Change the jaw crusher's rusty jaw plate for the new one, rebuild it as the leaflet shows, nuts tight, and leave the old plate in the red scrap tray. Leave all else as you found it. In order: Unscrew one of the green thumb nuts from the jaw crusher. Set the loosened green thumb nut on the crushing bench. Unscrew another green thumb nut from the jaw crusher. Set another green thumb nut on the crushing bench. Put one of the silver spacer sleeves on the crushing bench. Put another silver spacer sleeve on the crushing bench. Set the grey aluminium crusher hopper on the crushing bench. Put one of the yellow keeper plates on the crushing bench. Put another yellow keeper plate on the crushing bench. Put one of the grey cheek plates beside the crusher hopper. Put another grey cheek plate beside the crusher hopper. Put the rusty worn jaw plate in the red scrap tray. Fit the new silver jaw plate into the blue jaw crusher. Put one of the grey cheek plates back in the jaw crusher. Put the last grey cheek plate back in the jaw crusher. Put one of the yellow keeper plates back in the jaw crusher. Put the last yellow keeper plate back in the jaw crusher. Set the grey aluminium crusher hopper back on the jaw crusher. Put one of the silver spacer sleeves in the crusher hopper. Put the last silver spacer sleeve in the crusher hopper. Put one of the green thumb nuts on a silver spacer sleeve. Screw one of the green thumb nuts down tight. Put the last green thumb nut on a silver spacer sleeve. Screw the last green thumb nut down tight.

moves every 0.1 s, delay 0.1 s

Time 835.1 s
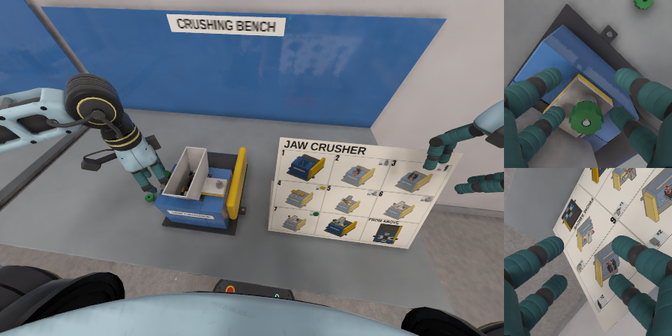C552 R589558294501600500459500591037t519474631i519526631m481526631r481474631e626537237 L438591315500600500445500584039t519527631i519473631m481473631r481527631e378535266

Lt500486496i500521494m500521494r500479494
Lt500495500i500505500m500505500r500495500
Li500503501m500498501r500497501
Lt500501502i500497502m500500501r500501501
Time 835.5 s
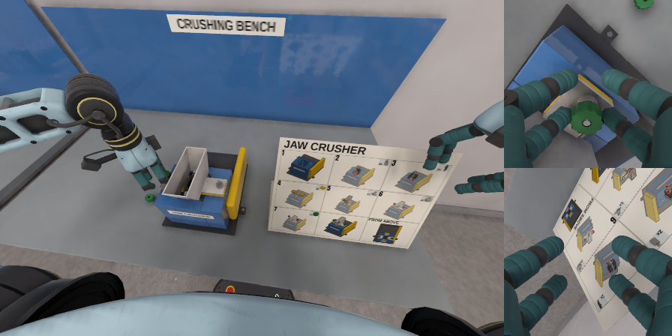C552 R589558294501600500459500591037t519474631i519526631m481526631r481474631e626537237 L438591315500600500446500584022t519520631i519482630m481478631r481520631e378535266

Lt500489496i500518493m500521492r500480492
Lt500476488i500535479m500539479r500463479
Lt500474485i500538474m500543472r500459473
Lt500488493i500519487m500537478r500465479
L500499499501502500500t500510505i500484507m500502500r500500501
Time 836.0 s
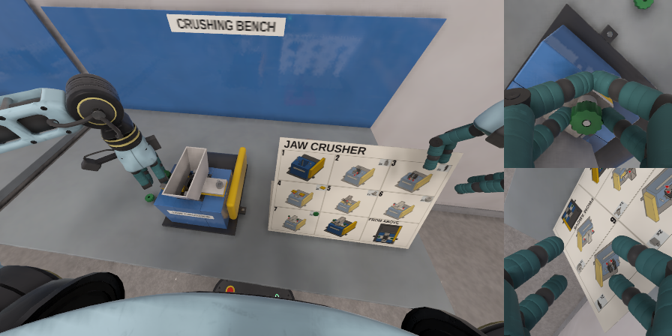C552 R589558294501600500459500591037t519474631i519526631m481526631r481474631e626537237 L438591315500600500446500584000t519508626i519498623m481481630r481518630e378535266

L499499501501514500500m500503501
L498499503500530500500i500485507
L497500505500542500500m500505500
L497500506500547500500r500496500e502500504
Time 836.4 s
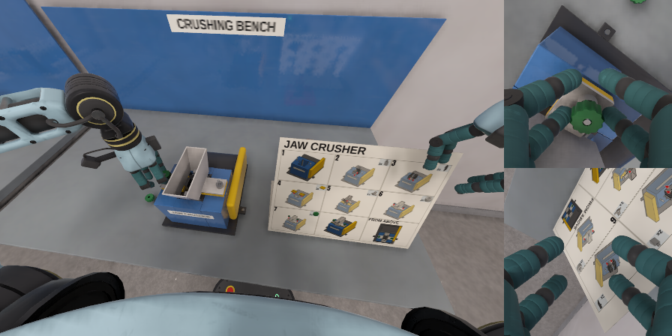C552 R589558294501600500459500591037t519474631i519526631m481526631r481474631e626537237 L437591316500600500464500593017t519517631i519484630m481480632r481520632e378535267

L498500507500549500500m500506499
L500500507500549500500r500495499
L501500507501549500500m500506498r500494499
L502500507501549500500m500506498
